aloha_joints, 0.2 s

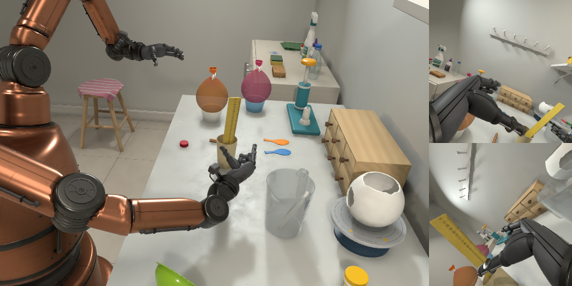R joints 20 110 75 39 14 46 -28, 644 108 159, -23 94 26, 97 24 -1, 55, tips 12 -7 104, 13 85 105, 5 36 62, -8 34 55. L joints 62 21 -4 119 97 79 -88, 386 433 294, 64 -74 -19, -77 -60 -23, 81, tips 13 10 103, 18 -89 104, 3 -89 105, -11 -90 102. Torso joints 105. Camera 625 -701 670, -5 85 -53, 100 8 3
[1.080, 0.374, -0.061, 2.082, 1.694, 1.378, -1.530, 1.00, 0.013, 0.010, 0.103, 0.018, -0.089, 0.104, 0.003, -0.089, 0.105, -0.011, -0.090, 0.102, 0.354, 1.928, 1.305, 0.688, 0.249, 0.803, -0.482, 0.69, 0.012, -0.007, 0.104, 0.013, 0.085, 0.105, 0.005, 0.036, 0.062, -0.008, 0.034, 0.055, 0.105]

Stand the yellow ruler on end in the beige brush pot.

done
